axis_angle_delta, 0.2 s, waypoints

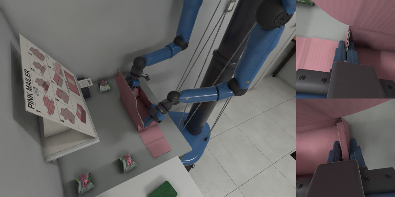R 477 -147 46, 35 5 -93, 1 -100 -5, 21. L 494 111 55, 76 0 -65, 1 -100 1, 7. Base. Camera 772 572 875, -35 -56 -75, -89 45 8

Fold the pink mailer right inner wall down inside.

right position: 0.1 0.0 -0.1; rotation: -0.99 0.14 -0.06 1.1; gripper: 3.4
left position: 0.0 0.0 -0.2; rotation: 0.74 -0.02 -0.67 0.4; gripper: 0.0
